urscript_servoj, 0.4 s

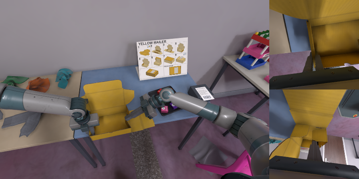R joints 34 42 -55 103 93 -53 124, 519 -60 867, 0 81 -58, -100 -1 -1, 0. L joints 86 29 -125 111 71 -57 -91, 496 151 807, 0 0 -100, 1 -100 0, 9. Torso joints 789. Base. Camera 132 -18 1514, 67 -14 -73, -21 -98 0
servoj([0.5957, 0.7285, -0.9611, 1.8039, 1.6241, -0.9288, 2.1559]) # right
rq_move(255) # right
servoj([1.5018, 0.5127, -2.1898, 1.9385, 1.2317, -0.9955, -1.5822]) # left
rq_move(238) # left
set_torso([0.789])
set_base([0.000, 0.000, 0.0000])

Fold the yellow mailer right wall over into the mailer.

servoj([0.6372, 0.8621, -0.9754, 1.9354, 1.5400, -0.9957, 1.9175]) # right
rq_move(254) # right
servoj([1.4878, 0.5095, -2.1924, 1.9214, 1.2332, -0.9845, -1.5901]) # left
rq_move(255) # left
set_torso([0.788])
set_base([0.000, 0.000, 0.0001])
